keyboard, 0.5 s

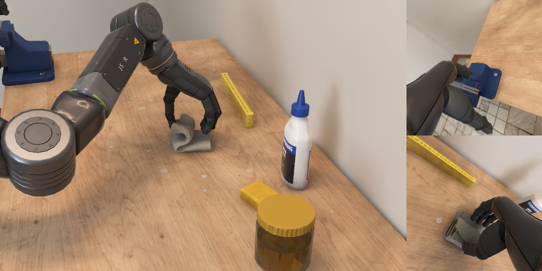R -32 473 896, -8 100 -1, 99 8 10, 46, tips 15 16 125, 21 77 125, 4 77 126, -12 78 122, -28 80 109. L -499 324 1136, 0 100 0, -49 0 -87, 96, tips 15 12 123, 21 -106 124, 4 -106 125, -13 -107 122, -28 -104 102. Camera 1397, 0 49 87, 100 1 0

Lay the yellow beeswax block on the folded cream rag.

R> d41 r13 w4 l4
